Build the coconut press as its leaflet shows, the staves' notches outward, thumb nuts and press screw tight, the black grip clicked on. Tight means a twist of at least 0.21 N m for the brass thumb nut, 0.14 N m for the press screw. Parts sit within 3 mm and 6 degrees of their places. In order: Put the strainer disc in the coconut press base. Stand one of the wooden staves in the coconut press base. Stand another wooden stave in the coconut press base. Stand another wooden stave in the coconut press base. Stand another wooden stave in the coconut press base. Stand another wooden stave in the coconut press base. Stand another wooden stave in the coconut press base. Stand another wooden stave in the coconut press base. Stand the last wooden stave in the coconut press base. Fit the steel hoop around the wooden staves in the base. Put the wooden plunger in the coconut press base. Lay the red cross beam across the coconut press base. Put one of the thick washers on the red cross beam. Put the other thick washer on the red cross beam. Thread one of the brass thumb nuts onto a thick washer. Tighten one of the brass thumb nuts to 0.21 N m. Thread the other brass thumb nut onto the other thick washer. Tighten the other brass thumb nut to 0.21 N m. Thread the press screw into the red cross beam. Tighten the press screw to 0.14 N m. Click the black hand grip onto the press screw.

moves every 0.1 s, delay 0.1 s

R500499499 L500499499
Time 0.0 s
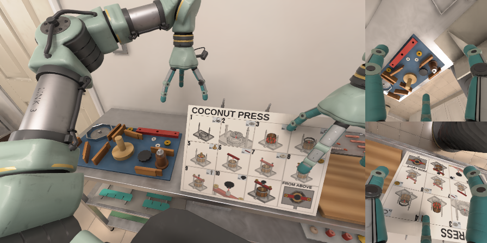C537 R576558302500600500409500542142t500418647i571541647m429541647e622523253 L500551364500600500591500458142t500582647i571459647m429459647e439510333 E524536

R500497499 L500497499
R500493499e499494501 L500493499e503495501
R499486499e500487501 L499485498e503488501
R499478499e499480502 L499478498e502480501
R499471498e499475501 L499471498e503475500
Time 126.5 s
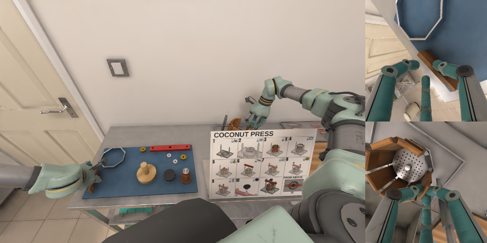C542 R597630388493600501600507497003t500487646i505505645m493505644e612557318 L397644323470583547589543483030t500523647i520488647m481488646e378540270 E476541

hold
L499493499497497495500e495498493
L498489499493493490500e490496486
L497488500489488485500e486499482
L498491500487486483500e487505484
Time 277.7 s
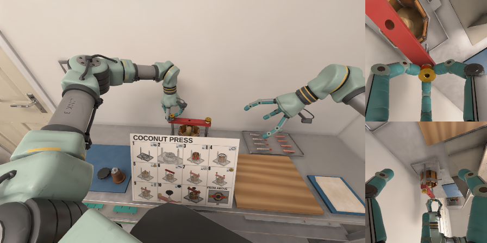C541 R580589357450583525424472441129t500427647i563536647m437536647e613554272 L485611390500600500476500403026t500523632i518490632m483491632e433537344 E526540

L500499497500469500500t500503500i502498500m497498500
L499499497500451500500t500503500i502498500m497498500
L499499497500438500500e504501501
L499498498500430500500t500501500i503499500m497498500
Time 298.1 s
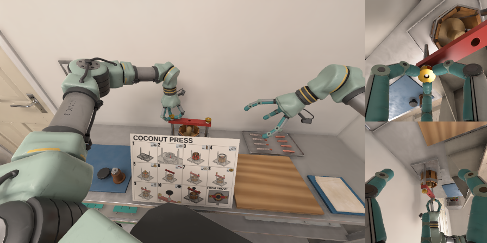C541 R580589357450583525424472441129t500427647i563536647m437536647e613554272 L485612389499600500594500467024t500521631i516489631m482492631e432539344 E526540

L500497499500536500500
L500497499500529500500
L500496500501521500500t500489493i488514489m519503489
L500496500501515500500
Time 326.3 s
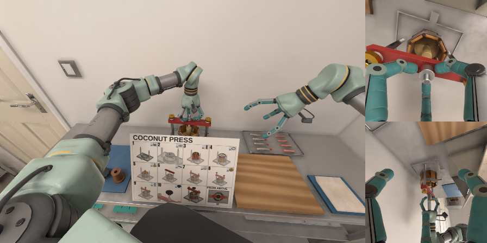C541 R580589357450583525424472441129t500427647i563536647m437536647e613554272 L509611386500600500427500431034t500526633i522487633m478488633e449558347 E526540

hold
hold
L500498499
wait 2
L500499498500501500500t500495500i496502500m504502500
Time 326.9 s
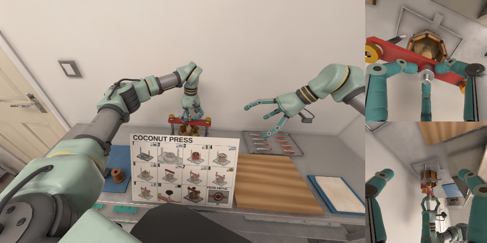C541 R580589357450583525424472441129t500427647i563536647m437536647e613554272 L509611386500600500430500429034t500526633i522487633m478488633e449558347 E526540

L500499498500504500500t500494500i495503500m505502500
L500499498500517500500m505502500
L500498498500531500500t500501500i495503500m505503500
L500498498500549500500t500500499i498501499m502501499
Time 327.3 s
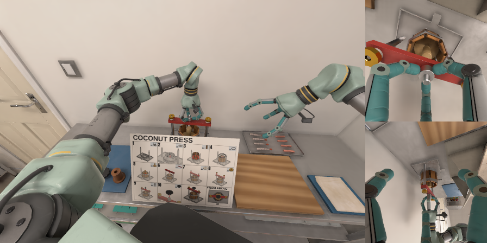C541 R580589357450583525424472441129t500427647i563536647m437536647e613554272 L509611386500600500419500441025t500521633i517490633m482490634e449557348 E526540

L499498498500561500500t500497497i495503496m505503496
L499499498500569500500t500493496i492505493m508505493
L499498498500571500500i492506494m509505494
L499498498500572500500
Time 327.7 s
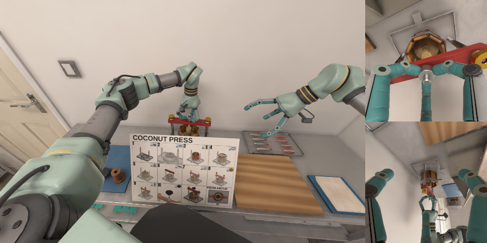C541 R580589357450583525424472441129t500427647i563536647m437536647e613554272 L509611386500600500401500514022t500520631i516490632m483491632e449553347 E526540

L499497498500572499500
L499497498500572499500
L499497498500571499500
L499497498501571500500
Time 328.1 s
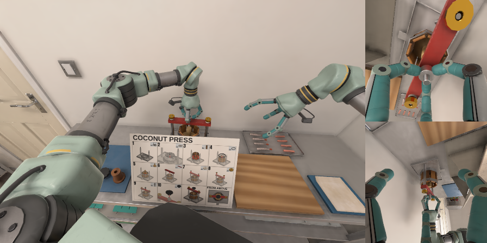C541 R580589357450583525424472441129t500427647i563536647m437536647e613554272 L509611386500600499447501585022t500520632i516490632m483491632e448550347 E526540

L499497498501572500500
L499497498500572500500
L499498499500572500500
L499498499500572500500
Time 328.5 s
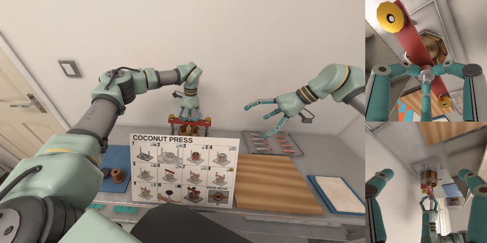C541 R580589357450583525424472441129t500427647i563536647m437536647e613554272 L509611386500600500529500596022t500520632i516490632m483491632e449547347 E526540

L499497499500572500500
L499497499500572500500i493507495
L499498499500571500500
L499497499500572500500
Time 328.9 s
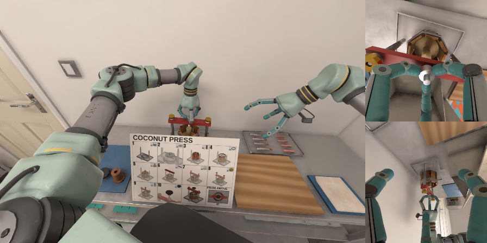C541 R580589357450583525424472441129t500427647i563536647m437536647e613554272 L508611386500600500595500530022t500520632i516491632m483491632e449544347 E526540

L500497499500572500500
L500497499500572500500
L500498499500572500500
L500498499500572500500
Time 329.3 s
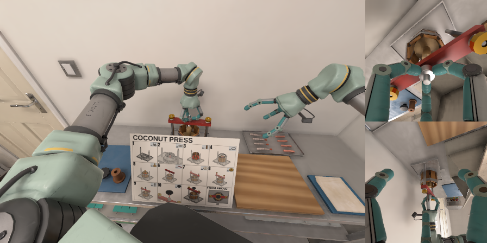C541 R580589357450583525424472441129t500427647i563536647m437536647e613554272 L508611386500600500584500446022t500521632i516491632m483491632e450542346 E526540

L500498499500572500500
L500498498500571500500
L500498498500570500500
L500498498500563500500
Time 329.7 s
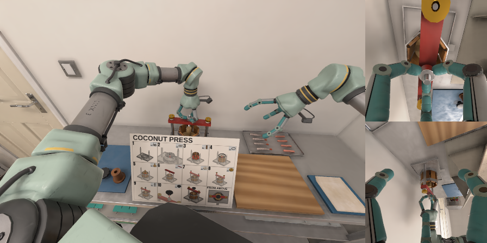C541 R580589357450583525424472441129t500427647i563536647m437536647e613554272 L508611386500600500525500403022t500521632i516491632m484491632e450540346 E526540

L500498498500553500500
L500498498500534500500
L499498497500517500500
hold
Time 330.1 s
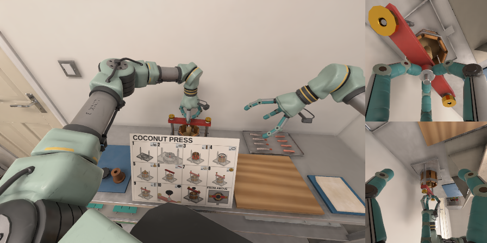C541 R580589357450583525424472441129t500427647i563536647m437536647e613554272 L509612386500600500477500403022t500521632i516491632m484491632e451540346 E526540

hold
hold
L499498498500498500500t500496498i495505496m506504496
L499498498500495500500t500499499i498502499m502501499
L499498498500483500500t500501500i501500500m499500500
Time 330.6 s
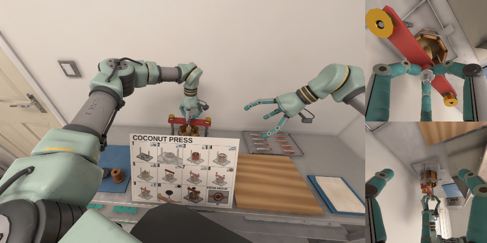C541 R580589357450583525424472441129t500427647i563536647m437536647e613554272 L509612386500600500477500403022t500521632i516491632m484491632e451539346 E526540

L499498497500469500500t500502500i501499500m498499500
L499498497500451500500t500503500i502498500m497499500
L499499498500439500500t500504500i502498500m497498500
L499499498500432500500t500502500i502498499m497499500
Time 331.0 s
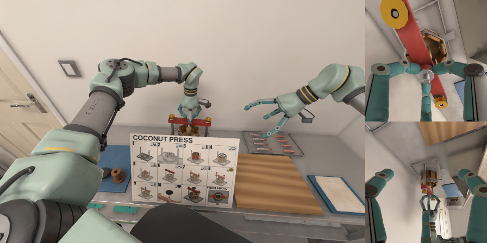C541 R580589357450583525424472441129t500427647i563536647m437536647e613554272 L508611386500600500517500402028t500524632i519490633m481490632e450540346 E526540

L499499499500429500500i502498499m498499500
L499498498500428500500m498499500
L500498498500428500500i501499500e503512502
L500499498500428500500i501499501m499499500
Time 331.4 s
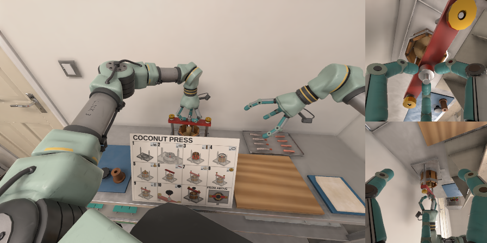C541 R580589357450583525424472441129t500427647i563536647m437536647e613554272 L508611386500600500585500448033t500525632i521488632m479488632e450542347 E526540

L499499498500428500500t500500501
L499499498500428500500
L499499497500429500500
L500498498500429501500
